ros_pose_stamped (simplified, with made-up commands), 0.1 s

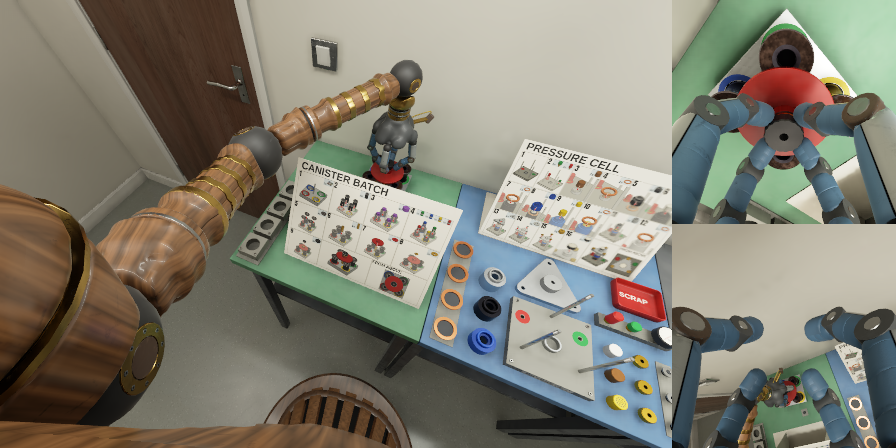R 744 -255 1682, 77 0 -64, -63 -19 -75, 60, tips 0 -40 179, 39 0 178, 0 40 179, -39 0 179. L 832 77 969, 0 0 -100, -13 -99 0, 32, tips 0 26 178, 26 0 178, -1 -26 178, -26 0 178. Base. Camera 108 21 1640, 54 18 -82, 31 -95 0
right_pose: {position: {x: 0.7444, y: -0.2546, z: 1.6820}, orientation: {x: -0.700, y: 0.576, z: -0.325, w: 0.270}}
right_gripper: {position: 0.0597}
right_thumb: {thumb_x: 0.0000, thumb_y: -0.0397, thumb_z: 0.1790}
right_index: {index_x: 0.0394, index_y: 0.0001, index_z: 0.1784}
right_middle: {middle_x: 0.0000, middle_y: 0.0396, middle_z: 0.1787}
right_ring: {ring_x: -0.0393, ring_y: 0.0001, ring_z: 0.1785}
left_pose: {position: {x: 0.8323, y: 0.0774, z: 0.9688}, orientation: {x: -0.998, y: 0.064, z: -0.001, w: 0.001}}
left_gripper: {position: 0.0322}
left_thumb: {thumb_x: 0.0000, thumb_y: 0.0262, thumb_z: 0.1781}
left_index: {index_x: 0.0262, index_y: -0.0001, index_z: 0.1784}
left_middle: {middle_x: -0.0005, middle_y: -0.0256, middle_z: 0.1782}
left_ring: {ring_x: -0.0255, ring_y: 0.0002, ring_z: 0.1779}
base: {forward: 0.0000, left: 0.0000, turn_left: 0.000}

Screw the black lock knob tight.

right_pose: {position: {x: 0.7443, y: -0.2546, z: 1.6821}, orientation: {x: -0.700, y: 0.576, z: -0.326, w: 0.270}}
right_index: {index_x: 0.0395, index_y: 0.0001, index_z: 0.1783}
right_middle: {middle_x: 0.0000, middle_y: 0.0397, middle_z: 0.1787}
right_ring: {ring_x: -0.0394, ring_y: 0.0001, ring_z: 0.1785}
left_pose: {position: {x: 0.8318, y: 0.0780, z: 0.9690}, orientation: {x: -0.965, y: 0.262, z: 0.003, w: 0.000}}
left_gripper: {position: 0.0172}
left_thumb: {thumb_x: 0.0000, thumb_y: 0.0134, thumb_z: 0.1721}
left_index: {index_x: 0.0062, index_y: 0.0010, index_z: 0.1684}
left_middle: {middle_x: 0.0014, middle_y: -0.0076, middle_z: 0.1691}
left_ring: {ring_x: -0.0086, ring_y: -0.0007, ring_z: 0.1690}
base: {forward: 0.0001, left: 0.0000, turn_left: 0.000}
